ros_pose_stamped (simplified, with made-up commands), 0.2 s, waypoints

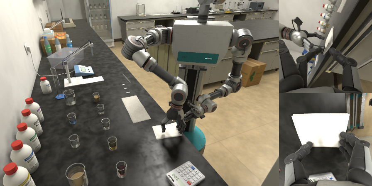R 564 -119 35, 2 -8 -100, -42 90 -8, 76, tips 0 -46 145, 23 47 147, 0 47 148, -23 48 148. L 436 -49 28, 70 -72 0, -21 -20 -96, 19, tips 0 19 145, 23 -103 129, 0 -17 147, -23 -103 129. Base. Camera 1310 -126 706, -84 -20 -51, -22 97 -1
right_pose: {position: {x: 0.5636, y: -0.1188, z: 0.0355}, orientation: {x: -0.217, y: 0.975, z: -0.041, w: 0.004}}
right_gripper: {position: 0.0757}
right_thumb: {thumb_x: 0.0000, thumb_y: -0.0462, thumb_z: 0.1448}
right_index: {index_x: 0.0230, index_y: 0.0472, index_z: 0.1474}
right_middle: {middle_x: 0.0000, middle_y: 0.0472, middle_z: 0.1476}
right_ring: {ring_x: -0.0230, ring_y: 0.0475, ring_z: 0.1476}
left_pose: {position: {x: 0.4356, y: -0.0493, z: 0.0282}, orientation: {x: -0.361, y: 0.608, z: -0.687, w: 0.167}}
left_gripper: {position: 0.0187}
left_thumb: {thumb_x: 0.0000, thumb_y: 0.0191, thumb_z: 0.1450}
left_index: {index_x: 0.0230, index_y: -0.1030, index_z: 0.1289}
left_middle: {middle_x: 0.0000, middle_y: -0.0173, middle_z: 0.1466}
left_ring: {ring_x: -0.0230, ring_y: -0.1027, ring_z: 0.1291}
base: {forward: 0.0000, left: 0.0000, turn_left: 0.000}

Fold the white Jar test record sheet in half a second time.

right_pose: {position: {x: 0.5766, y: -0.1330, z: 0.0524}, orientation: {x: -0.269, y: 0.962, z: -0.028, w: -0.025}}
right_gripper: {position: 0.0738}
right_thumb: {thumb_x: 0.0000, thumb_y: -0.0459, thumb_z: 0.1448}
right_index: {index_x: 0.0230, index_y: 0.0453, index_z: 0.1471}
right_middle: {middle_x: 0.0000, middle_y: 0.0452, middle_z: 0.1466}
right_ring: {ring_x: -0.0230, ring_y: 0.0455, ring_z: 0.1466}
left_pose: {position: {x: 0.4350, y: -0.0492, z: 0.0288}, orientation: {x: -0.360, y: 0.608, z: -0.687, w: 0.168}}
left_gripper: {position: 0.0185}
left_thumb: {thumb_x: 0.0000, thumb_y: 0.0187, thumb_z: 0.1449}
left_index: {index_x: 0.0230, index_y: -0.1030, index_z: 0.1291}
left_middle: {middle_x: 0.0000, middle_y: -0.0172, middle_z: 0.1467}
left_ring: {ring_x: -0.0230, ring_y: -0.1020, ring_z: 0.1293}
base: {forward: -0.0002, left: -0.0001, turn_left: -0.001}
